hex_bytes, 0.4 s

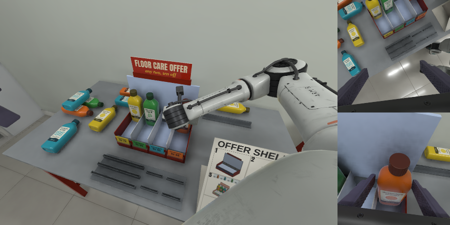R 75 434 452, 21 66 72, 96 -1 -28, 90. L -321 153 193, 16 97 21, 79 0 -61, 128. Base. Head -30 43. Camera 590, 0 68 73, 100 0 0

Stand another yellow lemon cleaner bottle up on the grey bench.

8017FD7CA8008008004B9800800800800800800000800800800800800
